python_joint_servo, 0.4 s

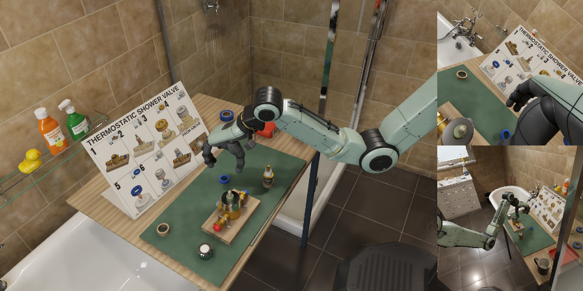R joints -23 28 99 -14 -92 18, 681 225 989, 0 0 -100, 100 0 0, 68, tips 20 13 149, 31 99 150, 8 101 150, -13 48 79. Torso joints 669. Camera 342 872 1691, 36 -67 -65, -91 -41 -9
arm.servo_j([-0.408, 0.487, 1.733, -0.243, -1.609, 0.322])
arm.gripper.move(0.068)
arm.move_thumb(0.020, 0.013, 0.149)
arm.move_index(0.031, 0.099, 0.150)
arm.move_middle(0.008, 0.101, 0.150)
arm.move_ring(-0.013, 0.048, 0.079)
torso.move(0.669)

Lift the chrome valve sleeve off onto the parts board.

arm.servo_j([-0.537, 0.456, 1.724, -0.313, -1.602, 0.432])
arm.gripper.move(0.070)
arm.move_thumb(0.020, 0.012, 0.149)
arm.move_index(0.031, 0.100, 0.150)
